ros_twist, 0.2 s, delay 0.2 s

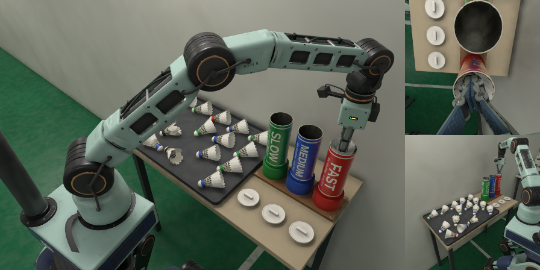R 481 -452 226, 0 0 -100, 99 17 0, 0. Camera -214 -517 845, 60 46 -66, 56 -82 -6

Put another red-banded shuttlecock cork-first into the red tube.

twist: {linear: {x: 0.000, y: 0.000, z: -0.022}, angular: {x: 0.00, y: 0.00, z: 0.00}}
gripper: {position: 0.001}
